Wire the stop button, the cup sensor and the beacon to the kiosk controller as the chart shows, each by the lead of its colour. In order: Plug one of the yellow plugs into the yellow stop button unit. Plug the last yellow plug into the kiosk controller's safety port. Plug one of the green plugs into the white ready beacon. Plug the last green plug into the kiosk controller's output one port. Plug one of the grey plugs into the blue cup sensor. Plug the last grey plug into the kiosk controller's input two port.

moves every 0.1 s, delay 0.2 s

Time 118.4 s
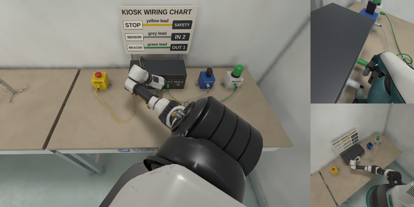C552 R506664409500594535600500500016t517525607i517569608m506543574r490541565l478539559e521616322 E443553

R500493484r500499501
R500497493
hold
hold
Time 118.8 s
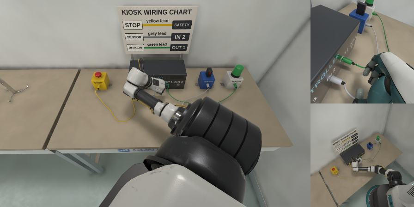C552 R506660399500594535600500501016t517525607i517569608m506543574r490540566l478539560e528619318 E443553

R489493499500495500500
R477487496500489500500
R468482484500484500500
R464480471500482500500
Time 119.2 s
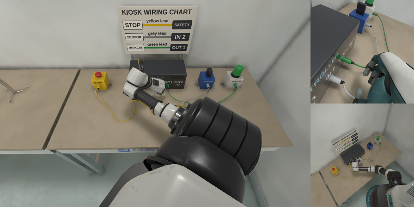C552 R504659398499594535600500503016t517525607i517569608m506543574r490540566l478539560e528619317 E443553

R466481459500483500500
R472483454500486500500
R478487455500488500500
R483491460500491500500
